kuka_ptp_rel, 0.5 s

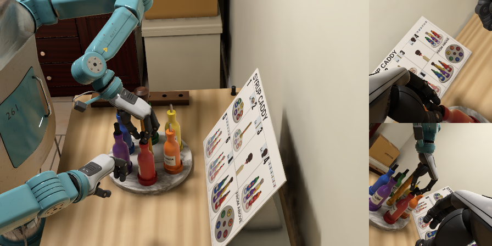R joints 78 71 -85 124 107 -25 -32, 422 -148 193, 15 38 -91, 38 83 41, 30, tips 15 24 124, 24 69 125, 6 69 125. L joints 105 21 -106 126 48 -88 108, 433 40 179, 9 3 -100, -100 3 -8, 9, tips 14 -34 124, 24 -57 125, 6 -59 125. Torso joints 325. Base. Camera 789 -874 1026, -20 74 -64, 97 23 -4

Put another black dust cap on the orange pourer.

L: GRIP(40.2)
L: SET_thumb({thumb_x 0.8, thumb_y 14.9, thumb_z 0.1})
L: SET_index({index_x 0.0, index_y -16.4, index_z -0.1})
L: SET_middle({middle_x 0.0, middle_y -15.0, middle_z 0.1})
